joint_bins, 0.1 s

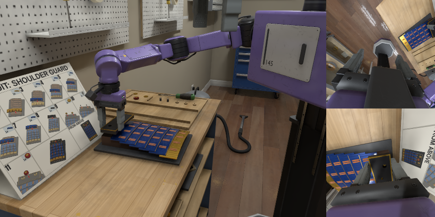R joints 74 30 104 63 40 107 -55, 629 -216 83, 1 0 -100, 79 -61 1, 58. L joints 165 7 22 85 19 -102 53, 485 157 434, 0 0 -100, 0 -100 0, 94. Torso joints 740. Base. Camera 762 610 462, -34 -87 -36, -93 36 1

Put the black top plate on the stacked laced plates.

128 128 128 127 128 128 127 124 128 128 128 128 128 128 128 255 128 128 128 128
